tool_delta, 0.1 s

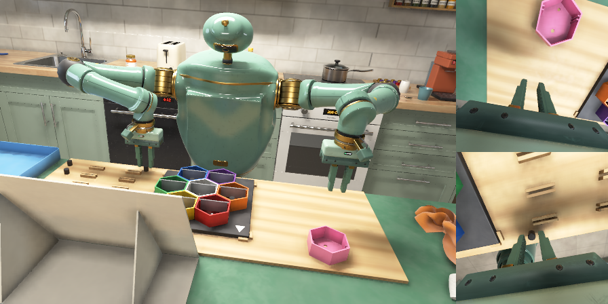R -243 493 929, 0 100 0, -99 0 12, 27. L 312 415 710, 0 100 0, -99 0 13, 22. Base. Camera 531, 3 42 91, 100 -6 0

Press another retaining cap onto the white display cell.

R501500508500500500500 L500500500 B500500500
